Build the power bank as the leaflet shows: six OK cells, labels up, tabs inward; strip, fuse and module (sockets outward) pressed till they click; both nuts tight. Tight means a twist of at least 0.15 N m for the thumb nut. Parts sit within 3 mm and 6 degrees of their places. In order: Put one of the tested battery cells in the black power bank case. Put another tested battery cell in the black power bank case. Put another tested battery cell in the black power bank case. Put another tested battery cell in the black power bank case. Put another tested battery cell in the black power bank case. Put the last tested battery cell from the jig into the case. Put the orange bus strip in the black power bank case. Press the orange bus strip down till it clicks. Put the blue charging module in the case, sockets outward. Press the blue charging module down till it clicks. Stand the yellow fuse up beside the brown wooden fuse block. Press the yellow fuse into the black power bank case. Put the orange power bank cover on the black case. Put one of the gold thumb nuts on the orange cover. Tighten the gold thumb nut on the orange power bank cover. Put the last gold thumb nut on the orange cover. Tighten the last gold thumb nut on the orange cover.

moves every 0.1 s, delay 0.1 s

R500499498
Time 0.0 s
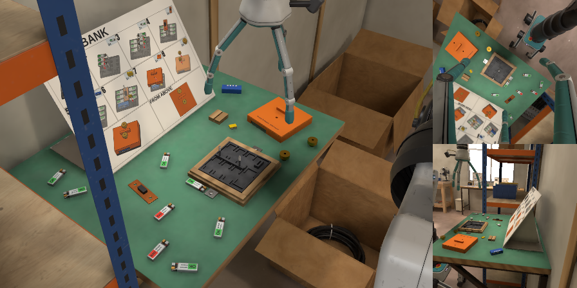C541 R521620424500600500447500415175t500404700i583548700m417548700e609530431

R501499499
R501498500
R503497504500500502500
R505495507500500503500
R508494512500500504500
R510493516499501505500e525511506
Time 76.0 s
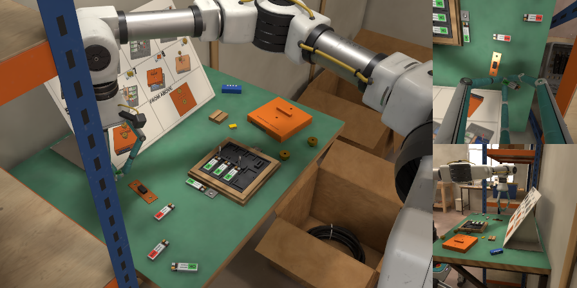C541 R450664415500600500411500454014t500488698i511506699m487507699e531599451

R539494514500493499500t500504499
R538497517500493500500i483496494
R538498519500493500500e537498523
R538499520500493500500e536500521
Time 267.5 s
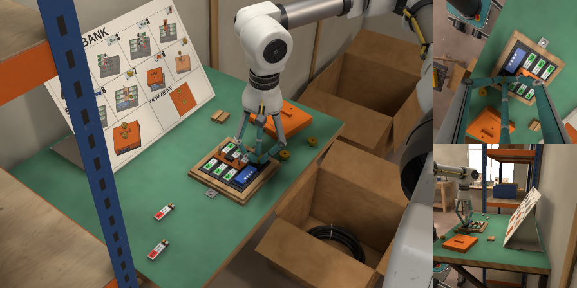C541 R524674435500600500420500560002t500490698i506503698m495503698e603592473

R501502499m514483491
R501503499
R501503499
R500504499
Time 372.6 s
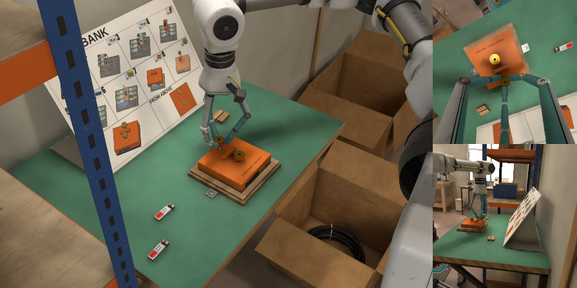C541 R502665440499600500400499503019t500484699i514508698m486508699e585590473

R500501499
R501501499
R501501498
hold
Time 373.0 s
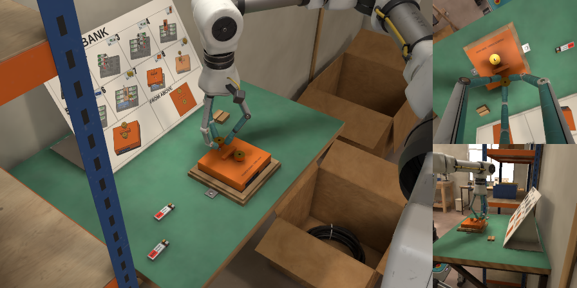C541 R502665441500600500400500503019t500484699i514508698m486508699e585591473

R500500498
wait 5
R501499499
R501500499
R500501499
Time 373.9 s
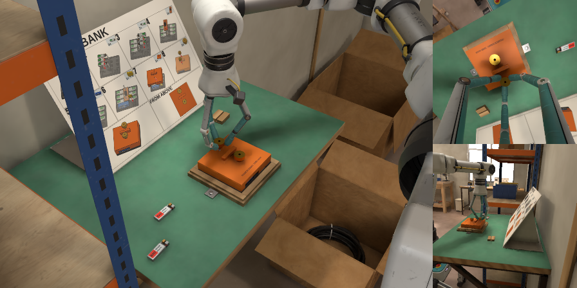C541 R502666440500600500400500503019t500484699i514508698m486508699e585591473

R500502498
R500502498
R500502498
R500502498
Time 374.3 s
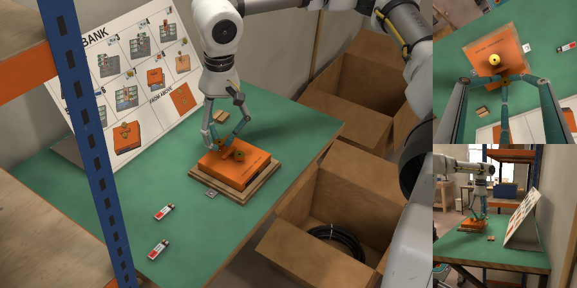C541 R502667440500600500400500503019t500484699i514508698m486508699e585591473

R500502499
hold
R500501499
hold
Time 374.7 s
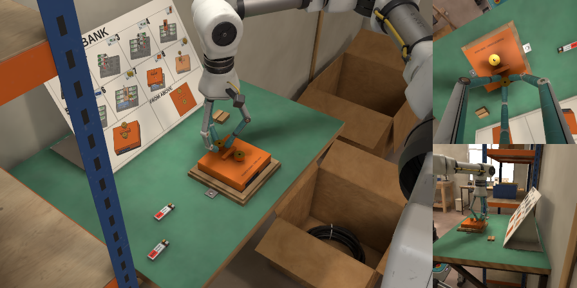C541 R502668441500600500400500503019t500484699i514508698m486507699e584592473

hold
Rt500508497i488493495m512495496
hold
hold
Rm511495496
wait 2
R501500498500507500500
R501501498500514500500
R501501498500521500500
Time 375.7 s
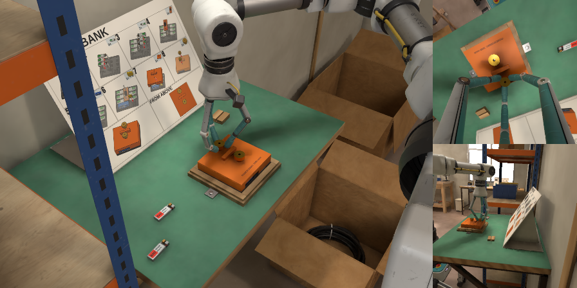C541 R502668441500600500400500507019t500484698i514507698m486507698e584592473

R500500498500527500500
R500500498500537500500
R500500498500547500500e503497500
R500500498501555500500
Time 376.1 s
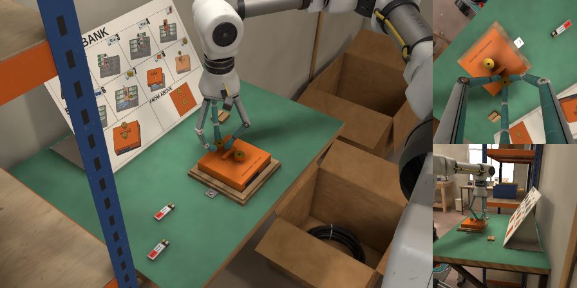C541 R502668440500600500407500537019t500484698i514507698m486508698e585592473

R500500498501559500500
R500501498500560500500
R500501498500560500500
R500501498500560500500e502498500
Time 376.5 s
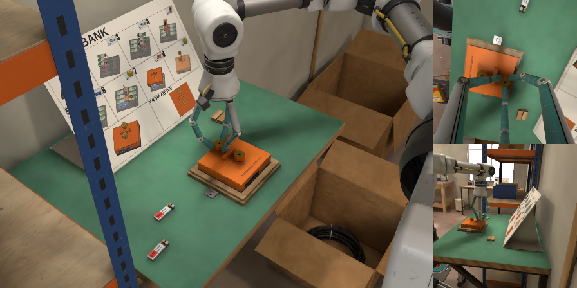C541 R502668440500600500446500584019t500484698i514507698m486508698e584591473

R500500498500560500500
R500500498500560500500
R500500499500560500500
R500501499500559500500e502499500
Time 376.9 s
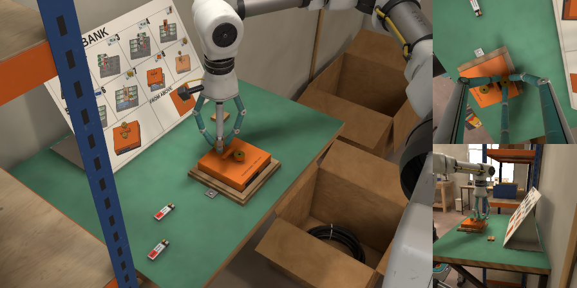C541 R502668440500600500500500600019t500485698i514508698m486508698e584590473

R500501499500559500500
R500500499501560500500
R501500499501560500500t501507499i487494496m511493497
R501500499500560500500e503498500
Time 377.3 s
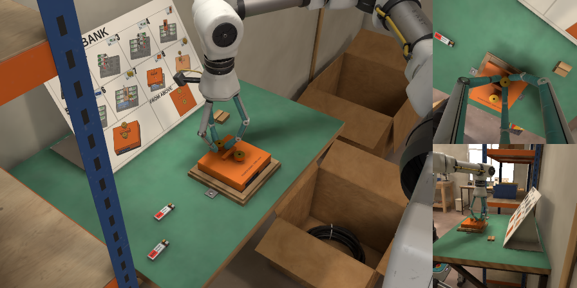C541 R502668440500600500560500580019t500484698i514508698m487508698e584589473

R501501499500560500500
R501501499500560500500
R500501499500560500500e502497500
R500501499500560500500
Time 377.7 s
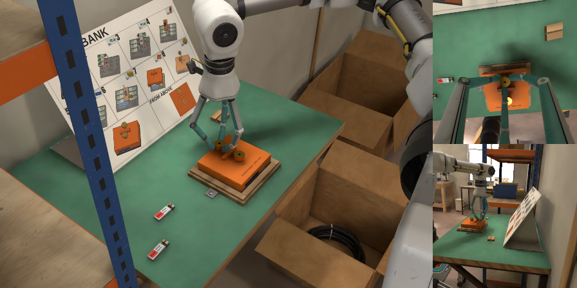C541 R502668440500600500598500520019t500484699i514508698m487507699e585588473

R501501499500560500500
R501501499500560499500
R501501499500560499500e501497500
R501501499500560499500
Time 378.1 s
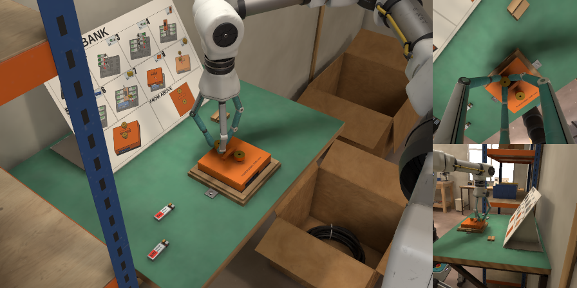C541 R502668440500600500590500457019t500484699i514508698m487507699e585587472

R501501499500560500500
R501501499500560500500
R501501499500560500500
R501501499500560499500e501497499
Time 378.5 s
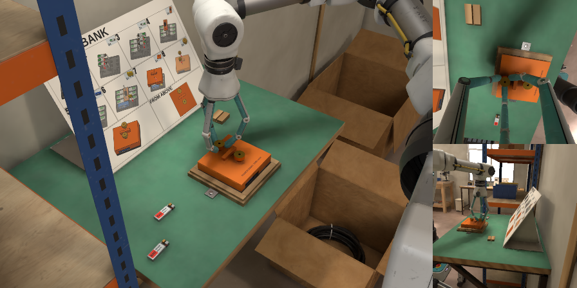C541 R502668440500600500546500411019t500484699i514508698m486507699e585586472

R501501499500560499500
R501501499500560499500
R502501499500560500500
R502501499500560500500e502497499
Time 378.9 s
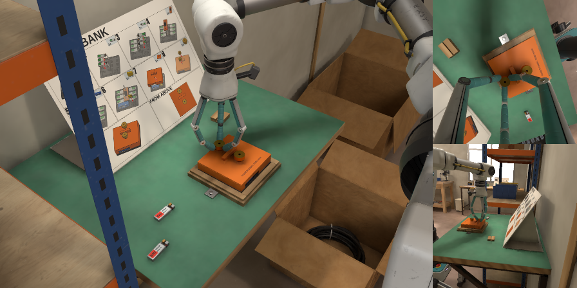C541 R502668440500600500491500400019t500484699i514508698m486507699e584585472

R502501498500558500500
R501500498500551500500
R501500498500541500500
R501500498500526500500
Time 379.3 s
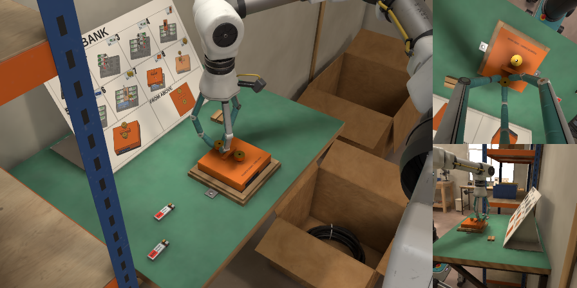C541 R502668441500600500430500428019t500484699i514508698m486507699e585584472

hold
hold
hold
hold
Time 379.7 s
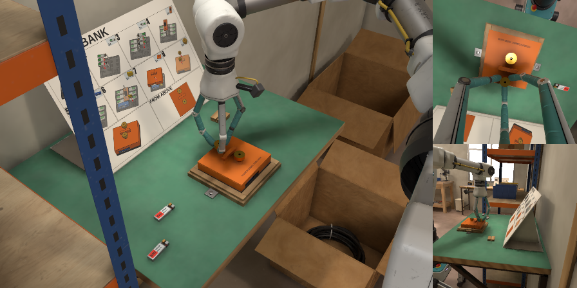C541 R502668441499600500419500441019t500484699i514508698m486507699e585583472

hold
Rt500504499i494497498m506497498
Rt500501500i500500501m500500501
Rt500499500i501500500m499500500
Rt500498500i501501500m499501500
Rt500498499i502501499m499501499
Rt500497500m498501500
Rt500495500i504503500m495503500
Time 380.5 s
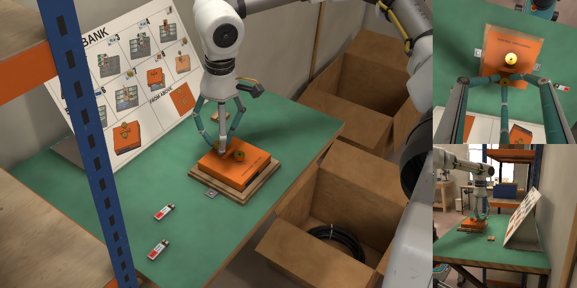C541 R502668440500600500419500441024t500482699i516509698m484508699e585583472

Ri504502501m496503500
R500499499t500497500i503502501m497503500
hold
R500497499500495500500i502501501
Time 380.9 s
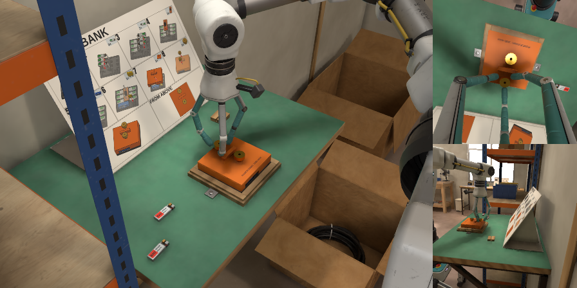C541 R502668440500600500419500441033t500477699i520511699m480511699e585583472

R500494498500485500500
R501493498500470500500
R501493498500453500500e502501500
R500495499500441500500e501501500
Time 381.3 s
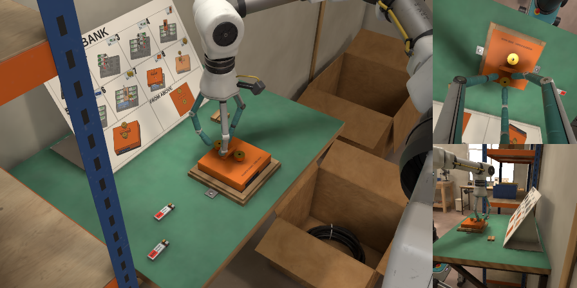C541 R502667440500600500428500431036t500476699i521512699m479512699e585584472

R500497499500434500500
R500498499501432500500
R500499499501431500500
R500499499501431500500
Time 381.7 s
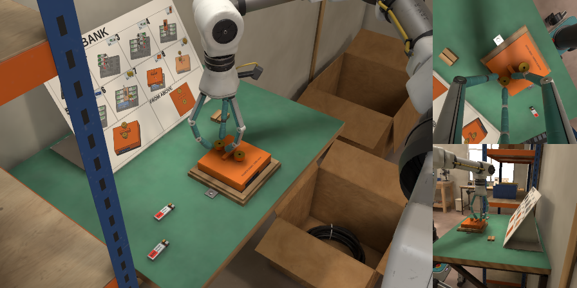C541 R502666440500600499486499401036t500476699i521512700m479512699e585584472

R500499498500430500500e502505501
R500499499500430500500
R501499499500430500500
R500499499500430500500
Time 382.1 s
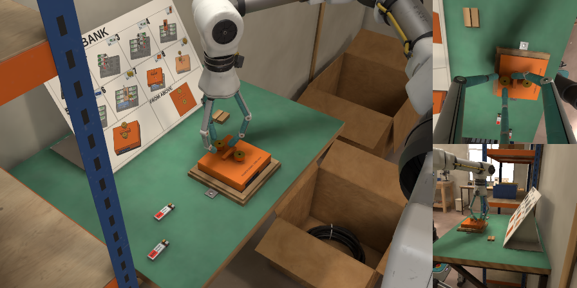C541 R502666440500600500549500413036t500476699i521512700m479512699e585586472

R500499498500430500500e502503501
R500499498500431500500
R500498498500431500500
R500499498500431500500
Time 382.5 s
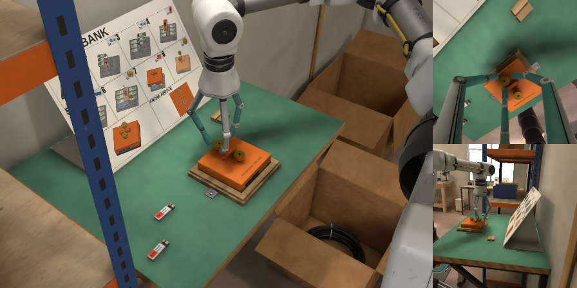C541 R502667440500600500598500480036t500476699i521512700m479512699e585587472

R500499499500430501500
R501499499500430501500e503505501
R501499499500430500500
R501499498500430500500
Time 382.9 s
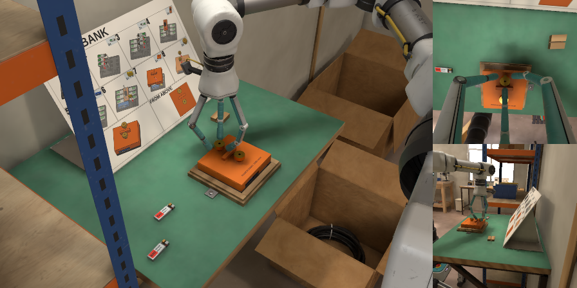C541 R502667440500600500585500552036t500476699i521512700m479512699e585589473

R500499498500430500500
R500499498500430500500e502504501
R500499498500430500500
R500498498500431500500
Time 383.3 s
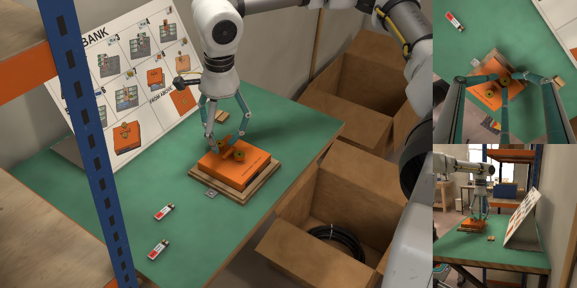C541 R502667440500600500535500594036t500476699i521512700m479512699e585590473

R500498499500431500500e503503501
R501499499500431500500
R501499499500430500500
R501499498500430500500
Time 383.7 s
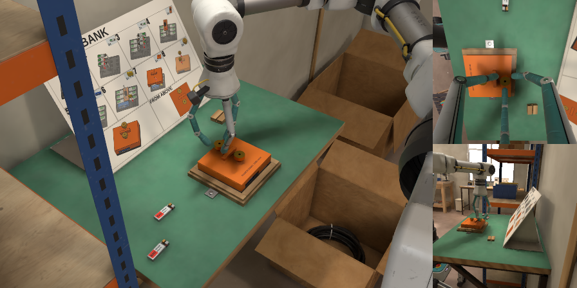C541 R502666440500600500453500588036t500476699i521512700m479512699e584590473

R500500499500430500500e503503501
R500501499500436500500
R500502499500446500500
R500502498500461500500
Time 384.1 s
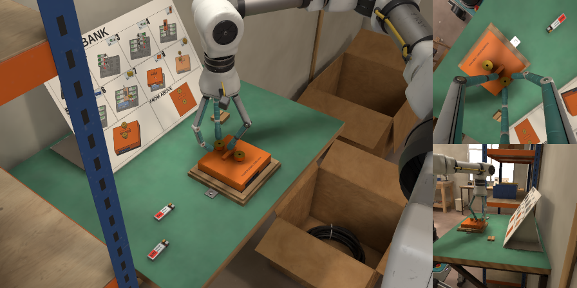C541 R502667440500600500405500532036t500476699i521512700m479512699e585591473

R500501498500477500500
hold
Rt500499501
hold
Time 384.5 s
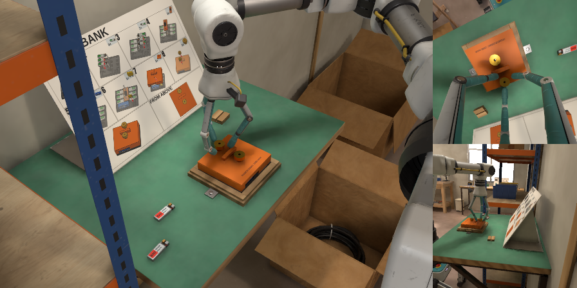C541 R502667440500600500400500500036t500476699i521512700m479512699e584592473

R501500499
hold
Rt500505500i495497500m504497500
Rt500511500i490495500m509495500
Rt500511500i490494500m510494500
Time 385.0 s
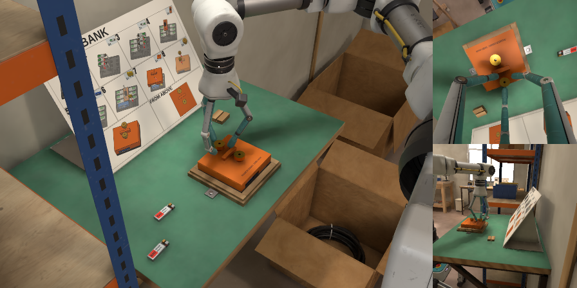C541 R502667440500600500400500498034t500477699i520512700m480512699e584592473

Rt500503499i496498499m504498499
Rt500504497i492496496m508496496
Rt500509496i487493494m513493494
R500499499500504500500i488493495
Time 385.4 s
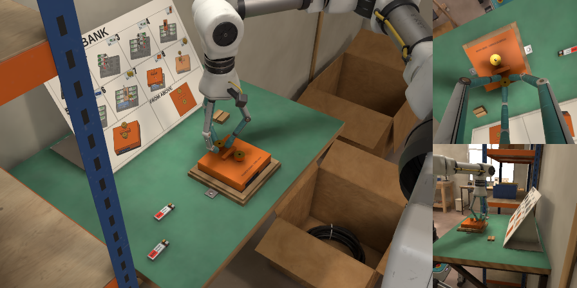C541 R502668440500600500400500498021t500484699i515508700m484509700e585592473

R500499499500510500500
R500499499500518500500
R500499499500524500500
R500499499500532500500m511493496
